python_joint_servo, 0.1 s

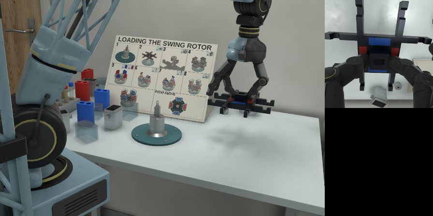R joints 27 23 18 98 -8 60 -114, 695 -144 167, 0 0 -100, -31 95 0, 29, tips 0 -27 176, 30 95 176, 0 25 178, -30 95 176. Torso joints 355. Base. Camera -278 -663 514, 70 61 -36, 67 -74 3
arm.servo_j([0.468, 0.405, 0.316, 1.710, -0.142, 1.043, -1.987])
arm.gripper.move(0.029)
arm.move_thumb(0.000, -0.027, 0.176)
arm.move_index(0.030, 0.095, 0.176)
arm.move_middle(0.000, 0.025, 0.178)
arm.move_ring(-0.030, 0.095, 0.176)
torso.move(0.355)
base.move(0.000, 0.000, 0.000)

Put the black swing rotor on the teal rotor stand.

arm.servo_j([0.458, 0.364, 0.327, 1.737, -0.132, 1.066, -1.977])
arm.gripper.move(0.014)
arm.move_thumb(0.000, -0.017, 0.172)
arm.move_index(0.030, 0.096, 0.176)
arm.move_middle(0.000, 0.009, 0.173)
arm.move_ring(-0.030, 0.096, 0.176)
